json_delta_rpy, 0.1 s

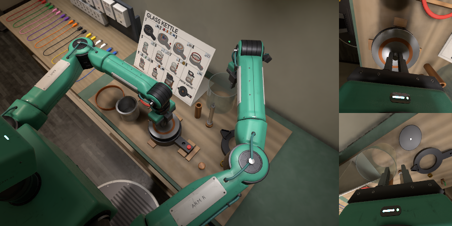R 775 -174 187, 0 0 -100, -34 -94 0, 33. L 504 -6 86, 0 0 -100, 100 -4 0, 15. Base. Camera 217 -350 916, 35 37 -86, 65 -75 -6

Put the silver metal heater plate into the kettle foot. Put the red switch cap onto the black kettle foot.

{"right": {"position": {"x": -0.3, "y": -0.5, "z": -0.9}}, "left": {"position": {"x": 0.3, "y": -0.6, "z": -2.9}, "grip": 0.00}}
